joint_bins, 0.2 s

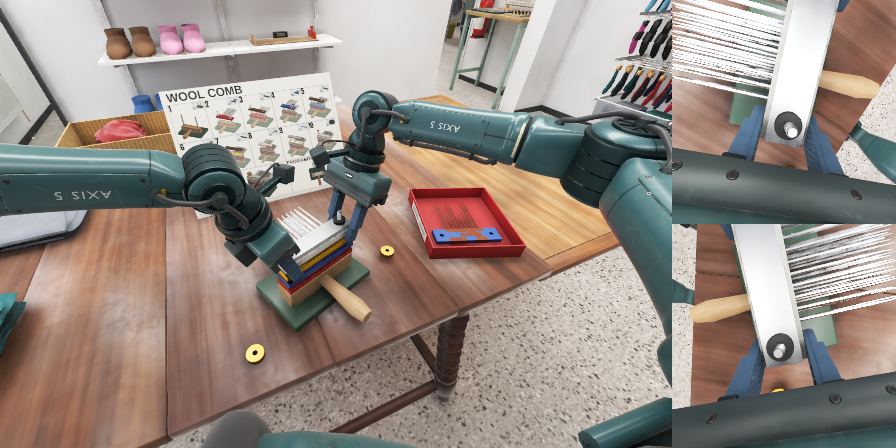R joints 88 38 -90 81 -72 83 -75, 510 -150 116, -15 31 -94, 89 45 0, 40. L joints 103 18 -109 100 -86 54 18, 453 -37 112, 15 -31 -94, -89 -45 1, 40. Torso joints 329. Base. Camera 111 -24 488, 73 -21 -65, -28 -96 0

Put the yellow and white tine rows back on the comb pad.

126 128 128 128 127 125 127 139 126 127 127 126 128 128 126 137 128 128 128 128
